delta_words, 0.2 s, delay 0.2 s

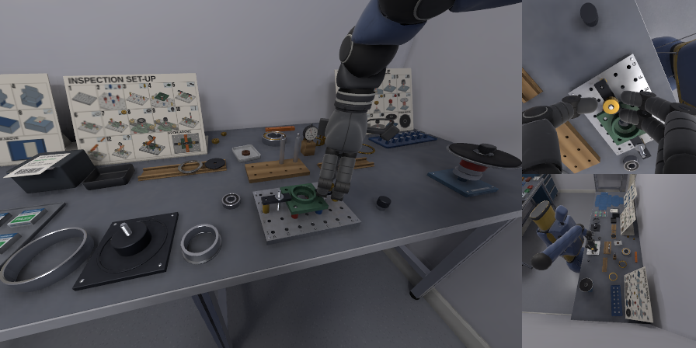R 161 256 325, 0 100 0, -37 0 -93, 33, tips 0 -29 158, 15 26 160, -15 27 160. Base. Head -3 34. Camera 318, 0 56 83, 100 0 0

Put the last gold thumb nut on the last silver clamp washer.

R left 9 up 42 away 3 tipaway 0 open 1t500500500i500500500m500500500
